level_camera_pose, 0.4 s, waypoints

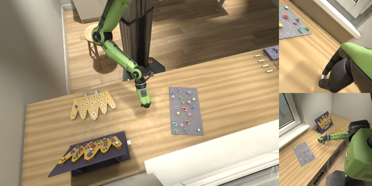R 39 828 298, -2 99 -14, 31 -13 -94, 3, tips 15 35 124, 15 61 125, 7 44 63, -10 42 56. Base. Camera 882, 0 91 42, 100 0 0
R510707325498599486531487406003t500500500i500500500m500500500r500500500 B500500500

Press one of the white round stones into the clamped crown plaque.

R472705317494599489518490402000t501510497i502491497r500499500
